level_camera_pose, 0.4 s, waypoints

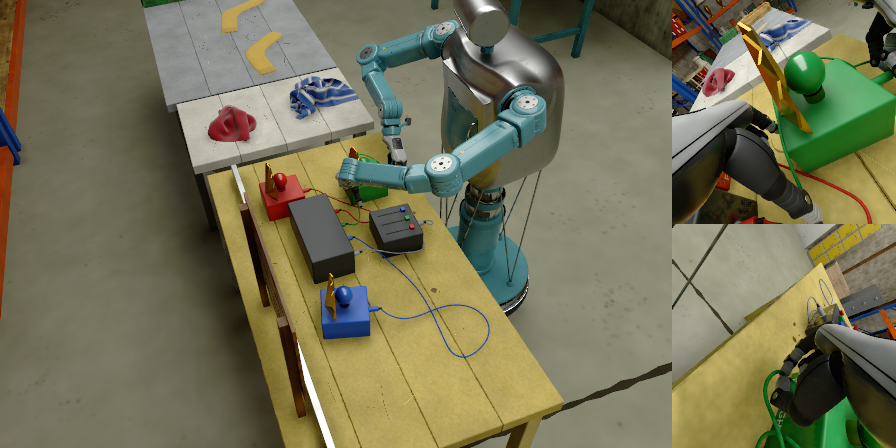R 122 1327 1537, -24 97 -8, 34 1 -94, 0, tips 18 42 106, 20 58 108, 6 44 64. L -23 1302 1422, 16 98 8, 47 0 -88, 72, tips 15 12 123, 16 -105 124, 7 -44 74. Base. Camera 2159, -4 71 70, 100 6 0
R530832634476597492534501406000t500500500i500500500m500500500 L494825605516598508547500412072t500500500i500500500m500500500 B500500500

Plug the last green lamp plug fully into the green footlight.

R529832634476597492534501406000t501509495i501492495m500501498 L495826605516598508546500411071t500499500i499501501
